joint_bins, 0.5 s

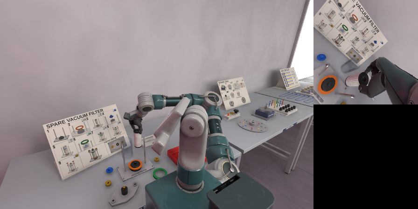R joints 124 35 -94 110 85 -84 58, 508 -32 208, 4 -16 -99, 97 25 0, 22, tips 15 20 124, 15 70 125, 6 45 63, -10 42 56, -22 42 51. Torso joints 565. Base. Camera -204 253 657, 80 -47 -37, -51 -86 -2

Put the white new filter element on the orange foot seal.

123 112 126 155 120 128 169 19 128 128 128 128 128 128 128 128 128 128 128 128 128 128 128 128 128 128 128
